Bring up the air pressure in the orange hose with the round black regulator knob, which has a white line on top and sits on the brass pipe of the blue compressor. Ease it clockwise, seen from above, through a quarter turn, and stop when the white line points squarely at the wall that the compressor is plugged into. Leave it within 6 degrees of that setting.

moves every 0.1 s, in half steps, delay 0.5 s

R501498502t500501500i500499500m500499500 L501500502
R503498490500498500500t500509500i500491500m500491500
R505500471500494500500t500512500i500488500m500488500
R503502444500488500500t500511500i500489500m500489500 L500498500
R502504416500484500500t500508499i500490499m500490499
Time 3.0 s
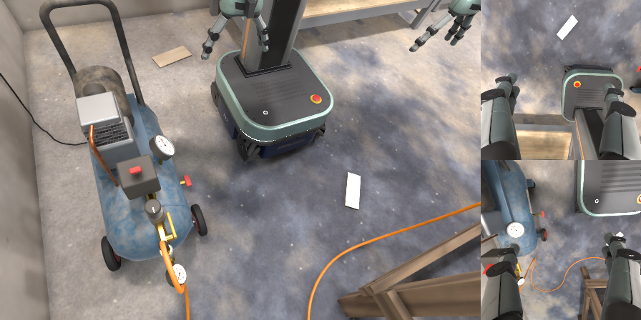C559 R510602392500600500592500540126t500425646i512574647m488574647e442526429 L648602420500600500408500460126t500575645i512426647m488426647e619570488

R498506399500482500500t500507500i500489500m500489500
R492504399498480501500t500506500i500489500m500489500
R481504398498480501500t500506500i500488500m500488500
R474504401498480501500t500507500i500489500m500489500
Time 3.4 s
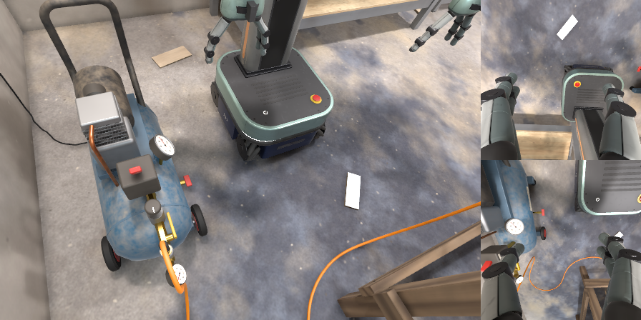C559 R510602387500600500590500543112t500435646i512564647m488564647e444529429 L648602420500600500408500460126t500575645i512426647m488426647e619570489

R464504404498480501500t500508500i500489500m500489500
R459504406498480501500t500508500i500488500m500488500
R450506407498480501500t500509500i500490500m500490500
R444506414498480501500t500509500i500495500m500495500
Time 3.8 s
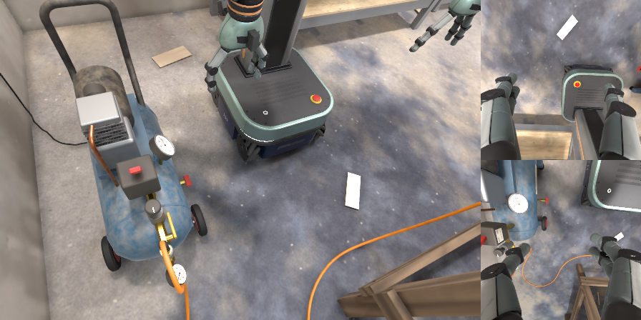C559 R509604366500600500583500555091t500443646i512551647m488551647e452540422 L648602420500600500408500460126t500575645i512426647m488426647e618570488

R439508418498480501500t500509500i500497500m500497500
R434510421498480501500t500510500
R430512423498480501500t500505499i500494499m500494499
R426514429496480501500t500503500i500499500m500499500
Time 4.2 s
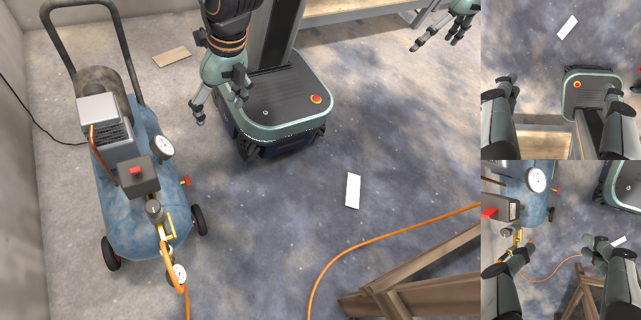C559 R501605345500600501574499567069t500452646i512538647m488538647e456543412 L648602420500600500408500460126t500575645i512426647m488426647e618570488

R424520436496480501500t500506499i500496499m500496499
R421526439499480503500t500502500i500502500m500502500
R435528453499484503500
R455526469498488501500
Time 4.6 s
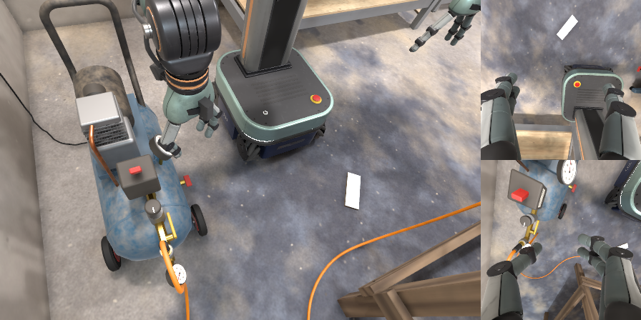C559 R487608327501600501563499577054t500463646i512534647m488534647e461543402 L648602420500600500408500460126t500575645i512426647m488426647e618570488

R473516484497492503500t500499500
R490504495
hold
hold
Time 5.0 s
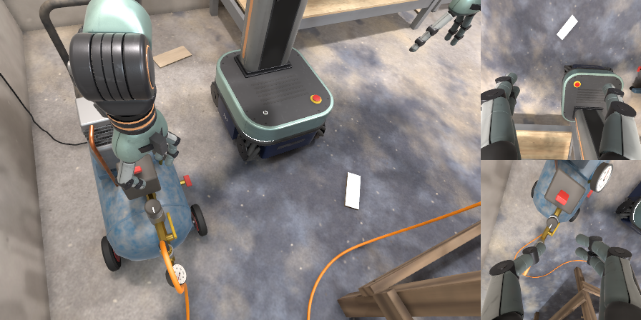C559 R471613313501600501552499586047t500467645i512531646m488531646e467542392 L648602420500600500408500460126t500575645i512426647m488426647e618570488

R501498502500500500500
hold
R501502502 L501504502
R501516502e500518500 L501518502e500518500
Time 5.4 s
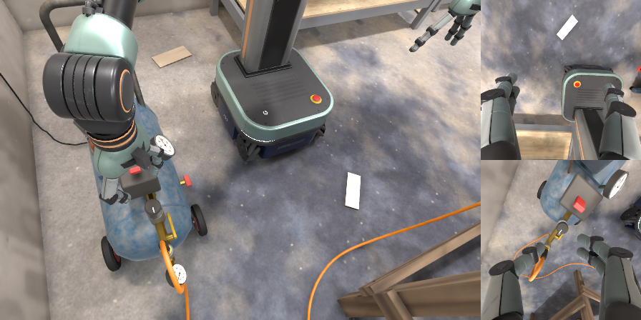C559 R466616309500600500547500588049t500466645i512533646m488533646e471542387 L648602420500600500408500460126t500575645i512426647m488426647e618570488

R501532502e500536500 L501536502e500536500
R501542502e500544500 L501542502e500544500
R501536502e500540500 L501538502e502542499
R501526502e498534501 L501528502e501536497
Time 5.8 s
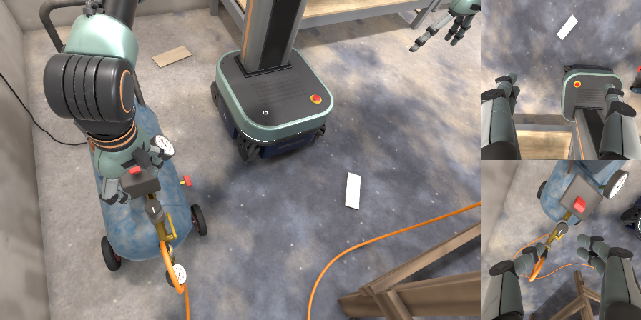C559 R466617309500600500547500588050t500466645i512533646m488533646e471542387 L648602420500600500408500460126t500575645i512426647m488426647e618570488

R501510502 L501512502e501520497
hold
hold
hold
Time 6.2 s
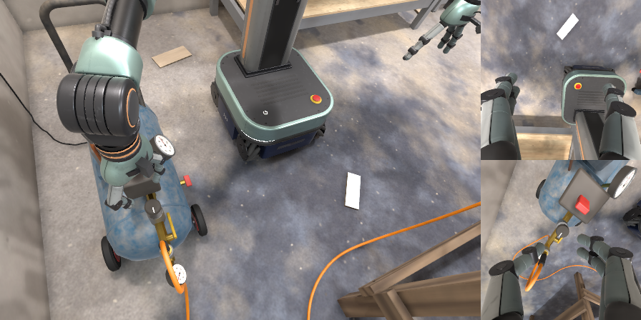C559 R466625309500600500547500588050t500466645i512533646m488533646e472548387 L648610420500600500408500460126t500575645i512426647m488426647e618576489

hold
R505514502
R508532504
R510548503
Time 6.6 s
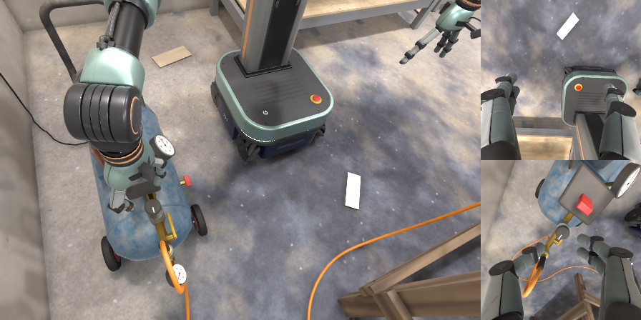C559 R466627309500600500547500588050t500466645i512533646m488533646e471553387 L648613420500600500408500460126t500575645i512426647m488426647e619580489

R509556501
R505556502
R503548501
R500534500
R501520502
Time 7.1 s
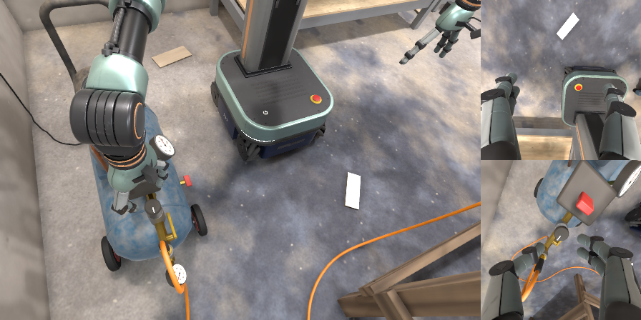C559 R467631310500600500547500588050t500466645i512533646m488533646e473554387 L648613420500600500408500460126t500575645i512426647m488426647e619580489

R501508502
hold
R500498500
R501498502
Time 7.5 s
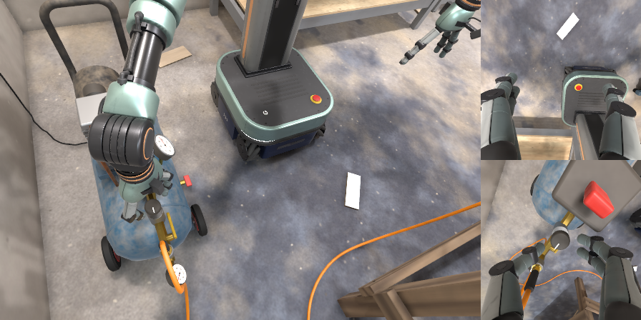C559 R468643310500600500547500588050t500466645i512533646m488533646e481555383 L648613420500600500408500460126t500575645i512426647m488426647e618580489

hold
hold
R499496503
R499494504
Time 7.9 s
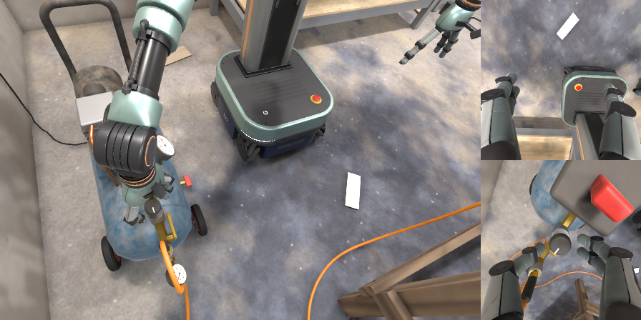C559 R468646310500600500547500588050t500466645i512533646m488533646e483555381 L648613420500600500408500460126t500575645i512426647m488426647e618580489

R501494504
hold
hold
R501500502t500504500i500496500m500496500
Rt500512500i500488500m500488500
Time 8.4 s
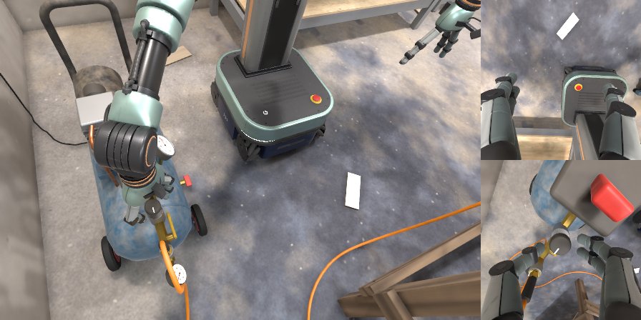C559 R468646310500600500547500588050t500466645i512533646m488533646e483555381 L648613420500600500408500460126t500575645i512426647m488426647e618580489

R500500500
Rt500512500i500488500m500488500
R503498501t500501500i500500499m500500499
R501500504500502500500t500506498i500498499m500498499
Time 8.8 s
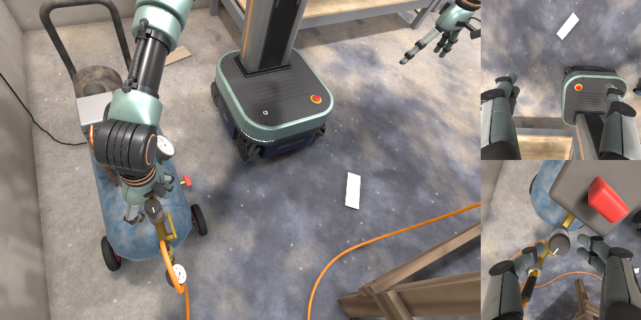C559 R468646310500600500547500588050t500466645i512533646m488533646e482555382 L648613420500600500408500460126t500575645i512426647m488426647e618580489

R502500506499510498500t500514494i500493497m500493497
R501498504499520498500t500520492i500487496m500487496
R502498506502536499500t500519492i500489496
R502498506502548499500t500521492i500487496m500487496
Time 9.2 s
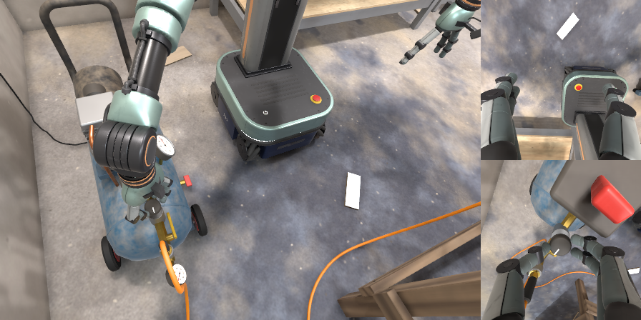C559 R468646310500600500547500588029t500476646i512522646m488522646e483555381 L648613420500600500408500460126t500575645i512426647m488426647e618580489

R502498506500560500500i500488496
R502498506500568500500
R502498506500570500500
R501498504502570499500
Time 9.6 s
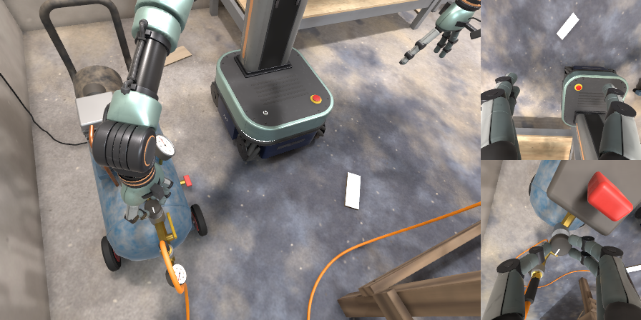C559 R468646310500600499554500584025t500477645i512519645m488519645e482555381 L648613420500600500408500460126t500575645i512426647m488426647e619580489

R501498504502570499500
R504498505500570500500
R502498506500570500500
R502498506502570499500
